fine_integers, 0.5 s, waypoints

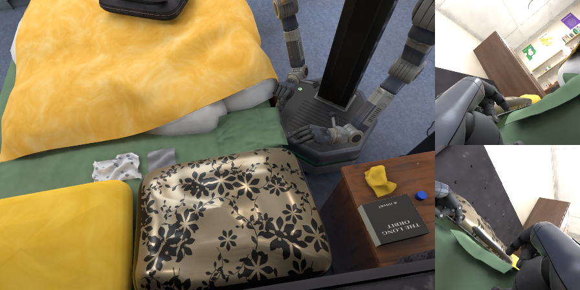R 251 -134 -8, 91 7 -42, 42 4 91, 32, tips 15 14 124, 15 79 125, 6 44 74, -10 40 66, -21 39 59. L 370 -2 -2, 64 -64 -42, -30 30 -91, 32, tips 15 -14 124, 15 -80 125, 6 -43 75, -10 -40 66, -21 -39 60. Camera 955 196 1013, -33 -38 -86, -60 79 -12
25122,-13357,-760,14621,15956,10136,3221,1460,1416,12415,1501,7922,12544,640,4350,7423,-989,3998,6594,-2129,3925,5927,36991,-225,-194,-8988,21730,-13814,3212,1478,-1428,12432,1519,-7960,12546,574,-4319,7476,-967,-3987,6612,-2148,-3904,5971

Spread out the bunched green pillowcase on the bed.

28362,-12999,-968,14637,15999,10107,3208,1471,1400,12415,1507,7888,12555,635,4356,7393,-999,4014,6590,-2112,3926,6000,39265,-2545,-431,-9030,21716,-13878,3217,1489,-1405,12432,1444,-7881,12544,573,-4313,7478,-967,-3987,6622,-2130,-3906,5977
